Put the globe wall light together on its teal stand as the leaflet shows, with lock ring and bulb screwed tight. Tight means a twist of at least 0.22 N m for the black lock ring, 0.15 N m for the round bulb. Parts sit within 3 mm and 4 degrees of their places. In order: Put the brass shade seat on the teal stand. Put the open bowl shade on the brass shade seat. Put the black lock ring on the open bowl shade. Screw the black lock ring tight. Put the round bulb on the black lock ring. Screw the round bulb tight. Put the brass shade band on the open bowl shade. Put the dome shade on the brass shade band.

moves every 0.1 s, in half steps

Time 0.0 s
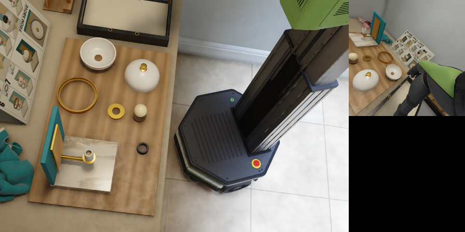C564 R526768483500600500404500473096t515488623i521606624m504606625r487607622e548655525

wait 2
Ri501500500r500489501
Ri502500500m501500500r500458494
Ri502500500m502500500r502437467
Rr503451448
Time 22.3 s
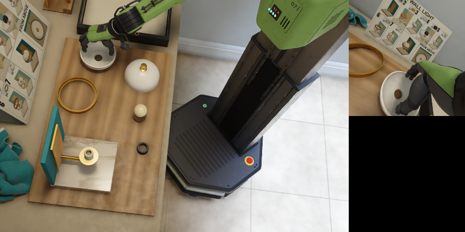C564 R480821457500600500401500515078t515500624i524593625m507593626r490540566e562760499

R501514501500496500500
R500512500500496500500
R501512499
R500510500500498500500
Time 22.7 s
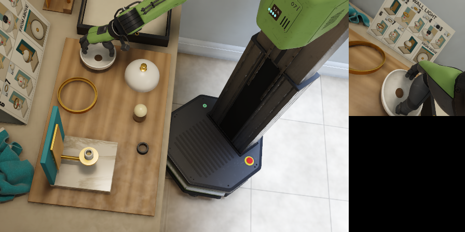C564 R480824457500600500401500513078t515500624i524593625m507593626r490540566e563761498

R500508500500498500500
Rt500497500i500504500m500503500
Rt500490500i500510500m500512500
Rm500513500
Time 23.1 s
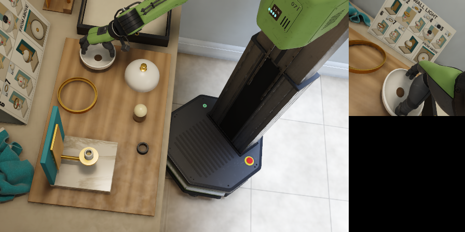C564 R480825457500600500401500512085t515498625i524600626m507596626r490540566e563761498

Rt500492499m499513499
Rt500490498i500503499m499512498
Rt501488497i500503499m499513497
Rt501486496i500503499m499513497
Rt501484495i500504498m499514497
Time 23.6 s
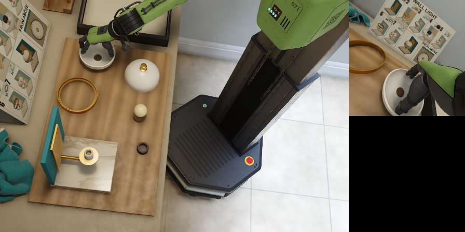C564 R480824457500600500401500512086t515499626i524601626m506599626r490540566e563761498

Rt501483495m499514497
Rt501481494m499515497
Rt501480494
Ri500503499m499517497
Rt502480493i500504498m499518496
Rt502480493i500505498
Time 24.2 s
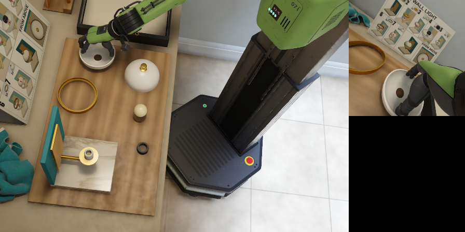C564 R480824458499600500401499512087t515498625i523600626m506599626r490540566e563761498

Rt503480493m499519496
Rt500480494m499520496
Rt499481494i501506498m499521495
R503494497499504499500t503479493i501509497m499524495
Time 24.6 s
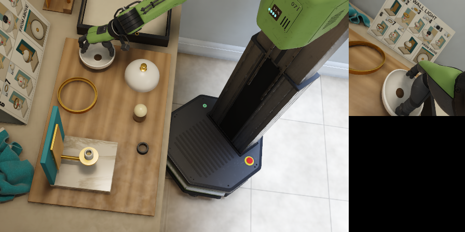C564 R480824458499600500401499512087t514498624i523600626m506599626r490540566e563761499

R501474496500510497500t501479493m499525494
R498452487500512497500t504477492i501509496m499524494
R498440473500508500500t502476492i501509496m499524493
R495436453500502500500t497475491m499525493
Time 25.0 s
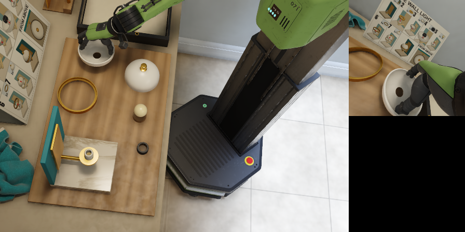C564 R479816455500600500402500519087t516500625i523602625m507602626r490540566e561760498

R493434432500492500500t501474491i501510496
R490432418500484500500t501473491m498526493
R490434412501480499500t503471490i501511496m498526492
R493432415501478499500t500470489
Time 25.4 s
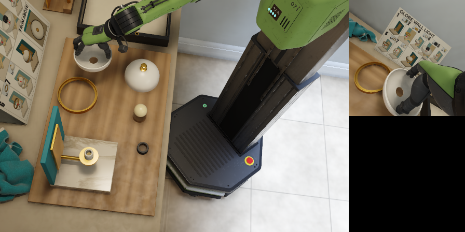C564 R478802441500600500400500510088t514501625i523604625m506603626r490540566e556763488

R498430419500478500500t502468488m498526492
R503432428499480501500t502467487i502510496m498527491
R505440438499482501500t502466486
R504452453500484500500t502464485
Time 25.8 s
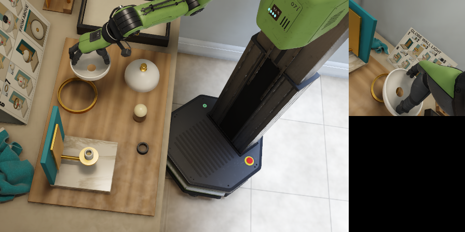C564 R478789426500600499400500495088t514501626i523604625m506603626r490540566e552764476

R502466466500488500500t502463484i502511495m498528490
R503480480t502461483
Rt502460481i502512495
Rm498529489
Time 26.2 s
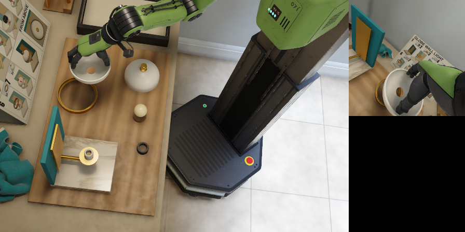C564 R478784422500600500401500490088t514500626i523603624m506603626r490540566e551764472

R500498500m498530489
hold
Rm498532489
B500500505
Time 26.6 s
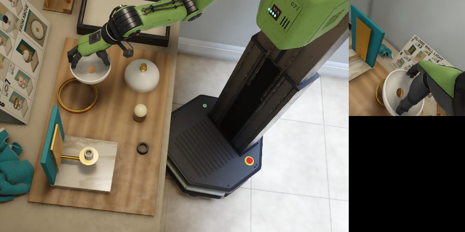C564 R478784422500600500400500490088t513500626i523603624m506602625r490540566e551764472

Rt503460481m498533488 B500500518
Ri502512495 B500500537
R500500497t503459480i502510496m498534488 B500500554
R500500494500498500500i502508498 B500500564
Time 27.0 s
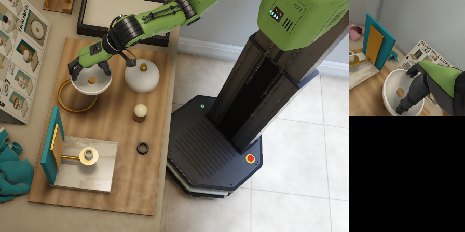C564 R480784409500600499402500481088t513500626i524603624m506603625r490540566e548764465

Rt504458480i502506498m498534487 B500500565
Rt504458480i501504499 B500500557
Ri501503499 B500500542
R501498504t505458480i501499501m498535487 B500500522
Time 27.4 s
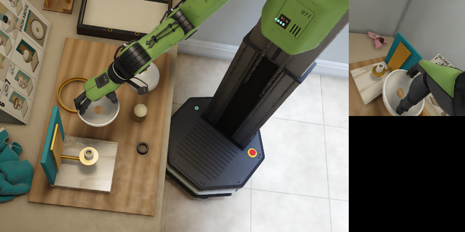C564 R487784385500600500406500465088t513500626i524603625m506602625r490540566e545764452

hold
R500498503
R499498501500500500500t506460481i500499500
Rt506460481
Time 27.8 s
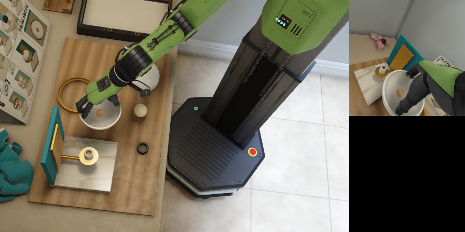C564 R487784384500600500407500464088t513498626i524601626m506600626r490540566e545764452

hold
Rt507461481i499503499
Ri499504499
Rt507461480
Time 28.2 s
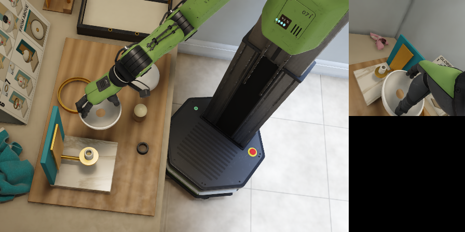C564 R487784384500600500407500464088t514497626i524601625m506600626r490540566e545764452

Rt507460480i500505499
Ri500506498m499537486
hold
Rt506460480i500507497
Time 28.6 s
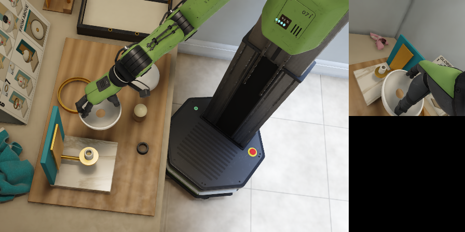C564 R487784384500600500407500464088t516498626i523600626m506600626r490540566e545764452

Ri501508497
R496502490500498500500i501509497
R487506473500494500500i501510496
R478510451500488500500i501511496
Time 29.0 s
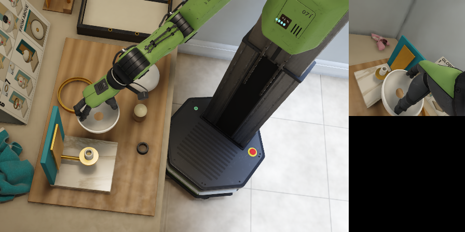C564 R486785381500600500408500462087t517499626i524602626m506601626r490540566e545764449

R474512432500484500500
R475512417500480500500i501511496
R478508411500478500500t504459480m498536487
R485506415499480501500i501511495
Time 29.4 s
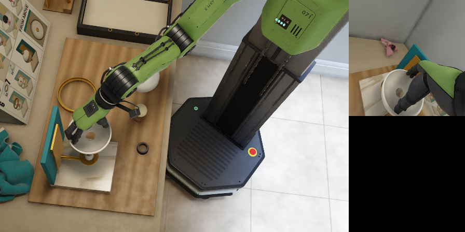C564 R481788365501600500414501449088t517500626i524603625m507602626r490540566e543761435

R491504429499482501500
R497506449499486501500t504459481i501512495
R500508469499492501500
R500508486499496501500t503459481i501512495
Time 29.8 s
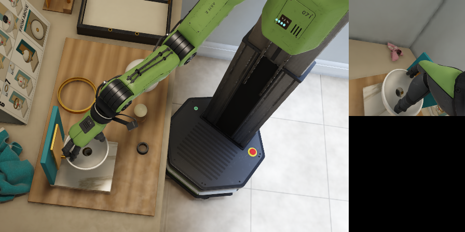C564 R480790355500600500419500442088t518500626i524603625m507602626r490540566e542759426

R500504494
Ri501512495
Rt502458480i501513494m497535487
hold
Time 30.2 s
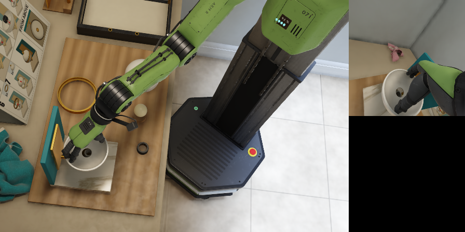C564 R480790355500600499419500441088t516500626i523603625m506602626r490540566e542759426

hold
R500498500i501514494
hold
R500496500i501515494
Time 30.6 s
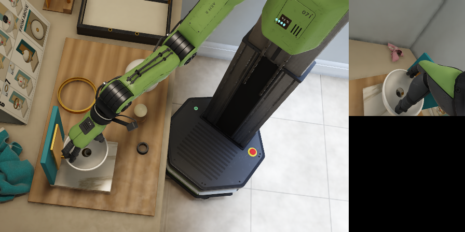C564 R480790355500600499419500441088t516500626i523603625m506602626r490540566e542759426

hold
hold
Ri502515494
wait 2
Ri502514494
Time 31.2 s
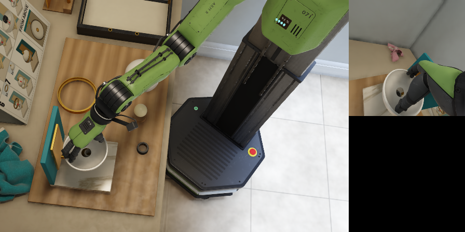C564 R480790355500600499419500441088t516501626i523605625m506604626r490540566e542758426

Rt504457479i502512494
Rt504456479
Rt504457479i502512494
hold
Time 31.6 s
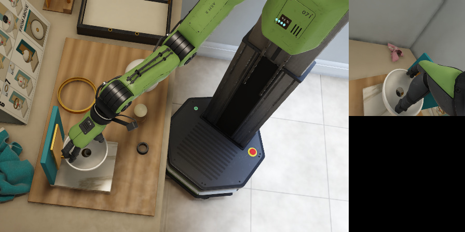C564 R480790355500600499419500441088t516501626i523604625m506603626r490540566e542758426

hold
R503500503497502500500
R507500504493504502500i503513494
R510502507493504502500
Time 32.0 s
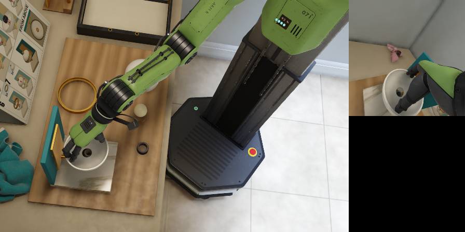C564 R480790355499600496418497443088t516501626i524604625m506603626r490540566e543759427

R510504507493504502500
R506508506t504457479
R501512501t503457479
R500512500
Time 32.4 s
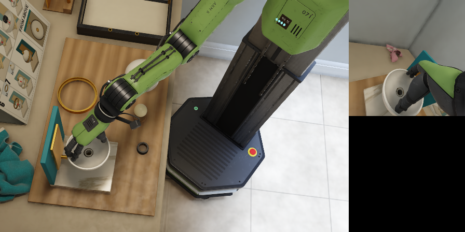C564 R481792356499600494417496444088t516501626i524604625m507603626r490540566e545761429

R503512500t502457479i502514494
R503512500
R503512500t502457479
R500510500499500501500t502457479
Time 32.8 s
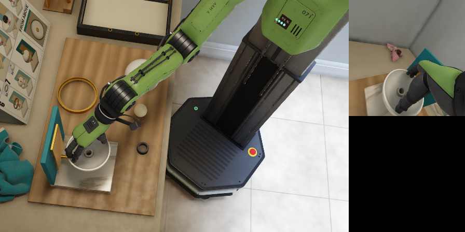C564 R481795356499600494417496444088t515501626i524604625m507604626r490540566e545761430

R500510500i503514493
R500510500t502457479
R501510499500500500500
R503512500
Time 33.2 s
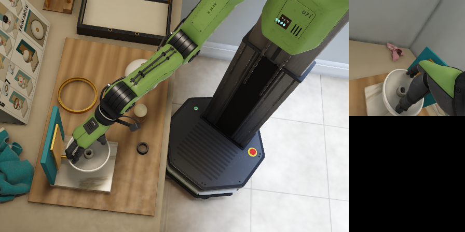C564 R481797356499600494417495444088t515501626i524604625m507604626r490540566e546762430

R503512500t501457479
R500510500m496534487
R500510500
R500510500
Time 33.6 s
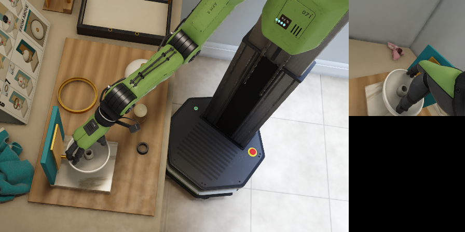C564 R481799356499600494417496444088t514501626i524604625m506604626r490540566e546762430

R500510500
R500508500i503515492
hold
R499500499500500500500t503457479
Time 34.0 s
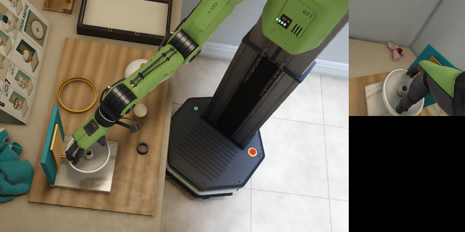C564 R481800356499600493417495444088t513501626i524604625m506604626r490540566e546762430

R500500500m496533487
Ri503516492
hold
hold
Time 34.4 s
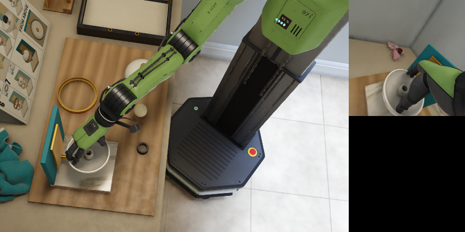C564 R481800356499600493417495444087t514502626i524605625m506604626r490540566e546762430

Rt503457479i503516492
Rt502476492i501504498m498514495
Rt501496497i500490500m500494499
Rt501500498i500489501m500490500
Rt501504498i500489500m500487500
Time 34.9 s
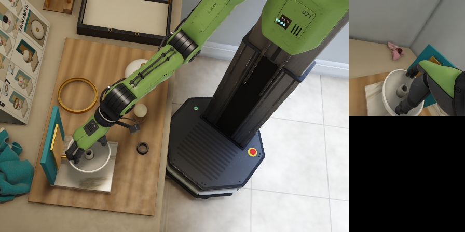C564 R481800356499600493417495444082t515500625i523595626m506599625r490540566e546762430

Rt500504500i500498500m500495500
Rt501521500i500490501m500489500r500500498
Rt500502500i500498500m500497500r500500501
Ri500498499r500500501
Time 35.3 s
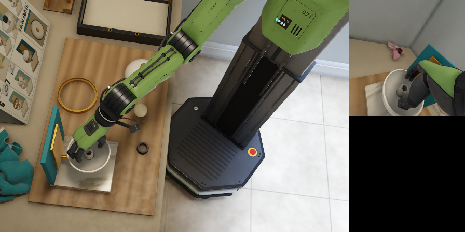C564 R481800356499600493417495444058t516514625i524587626m506587625r490540565e546762430

Ri500501499
hold
R503502500
hold
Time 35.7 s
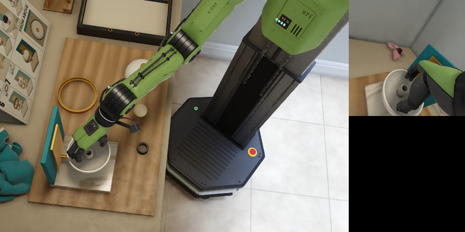C564 R481800356499600493417495444068t515505624i524588625m506588625r490540566e546762430

hold
hold
R499480499506498500500
R497462497510496498500
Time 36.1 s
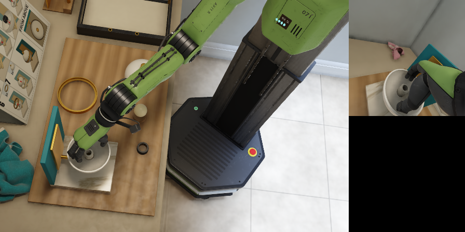C564 R482799356499600494418496443068t515505624i524588625m506588625r490540566e546762430

R497458497510496498500
R499470499507496498500
R500484500
hold
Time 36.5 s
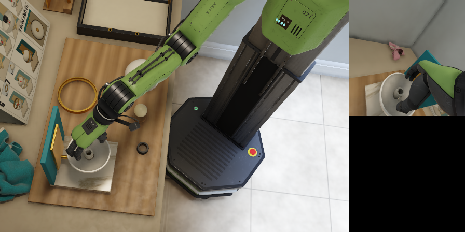C564 R481792356500600499419500441068t515505624i524588625m506588625r490540566e544760427

hold
hold
Ri500501500m500499500
Rt500496501i498505501m499488498
Rt500490500i495512500m499467481
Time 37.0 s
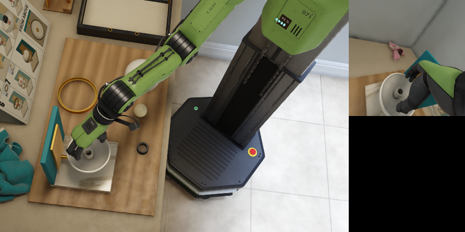C564 R481792356500600499419500441069t515503625i522592626m505580623r490540566e544760427

Rt500486499i494514499m500461463
Rt500487498i494511498m501473458
Rm501488474
Rm501497490
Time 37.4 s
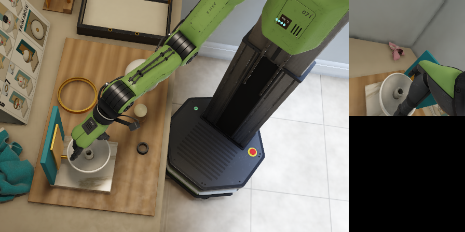C564 R481792356500600499419500441071t515488623i516604624m506544579r490540566e544760427

Rm500499494
hold
R513498498500496500500t500508501i500492501
R532494495500492500500t500512501i500488501
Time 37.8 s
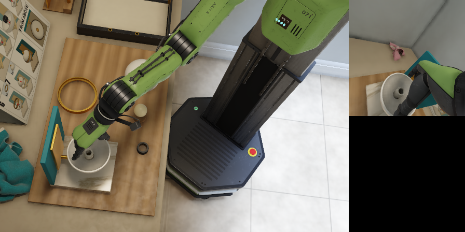C564 R483792356500600500420500440063t515493624i515598626m506544575r490540566e544760427

R561492495500484500500t500514501i500489500
R585494496500478500500t500513500i500494499
R598506506500476500500t500512500i500491499
R596524519500478500500t500506500i500495500m500500499r500500499
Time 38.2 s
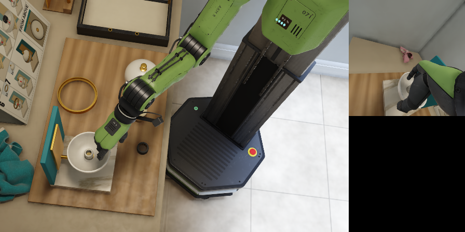C564 R499792357499600499430499429041t515509624i515586625m506544574r490540566e554765430

R587546531501484499500t501517499i501482499m500500497r500500498
R574564539501488499500t500502500i500497500m501500500r501500500
R564572543500492500500t501515498i501485498m500500499r500500499
R559574546500494500500t499494500i499506500m500500502r500500501
